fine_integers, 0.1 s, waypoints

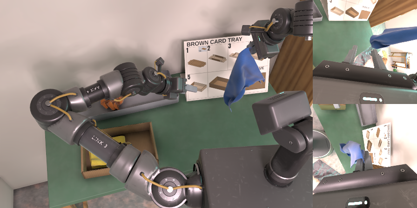R 501 -39 496, 39 25 -88, 89 14 44, 2. L 468 156 354, 30 -72 -63, -42 -69 59, 45. Base. Camera -242 295 1203, 61 -2 -79, -6 -100 -2
50106,-3913,49581,18403,22569,6865,209,46815,15649,35420,22915,-3669,5888,4514,0,0,0

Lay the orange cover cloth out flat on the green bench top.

50232,-4007,49488,18453,22727,6927,452,46876,15889,35171,22613,-4255,6129,4515,0,0,0
